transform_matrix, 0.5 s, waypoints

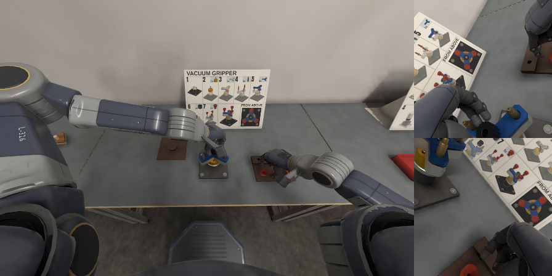R 354 -245 65, 0 0 -100, 92 39 0, 27, tips 15 18 124, 15 76 126, 6 44 74, -10 40 66, -22 39 59. L 401 -27 144, -1 0 -100, -74 67 1, 35, tips 15 -22 125, 24 -72 125, 6 -72 125, -10 -41 65, -22 -40 59. Base. Head 0 52. Camera 108 0 589, 61 0 -79, 0 -100 0
right matrix: -0.391 0.921 0.000 0.354 0.921 0.391 -0.001 -0.245 -0.001 0.000 -1.000 0.065; gripper: 0.027; thumb: 0.015 0.018 0.124; index: 0.015 0.076 0.126; middle: 0.006 0.044 0.074; ring: -0.010 0.040 0.066; little: -0.022 0.039 0.059
left matrix: -0.673 -0.740 -0.008 0.401 -0.740 0.673 0.002 -0.027 0.004 0.008 -1.000 0.144; gripper: 0.035; thumb: 0.015 -0.022 0.125; index: 0.024 -0.072 0.125; middle: 0.006 -0.072 0.125; ring: -0.010 -0.041 0.065; little: -0.022 -0.040 0.059
base: 0.000 0.000 0.000
head: 0.000 0.908

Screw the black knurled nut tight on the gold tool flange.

right matrix: -0.391 0.920 0.000 0.354 0.920 0.391 -0.001 -0.245 0.000 0.000 -1.000 0.065; little: -0.021 0.039 0.059
left matrix: 0.214 -0.977 -0.002 0.403 -0.977 -0.214 0.000 -0.028 0.000 0.002 -1.000 0.145; index: 0.024 -0.071 0.125; middle: 0.006 -0.071 0.125; ring: -0.010 -0.040 0.066; little: -0.021 -0.039 0.059
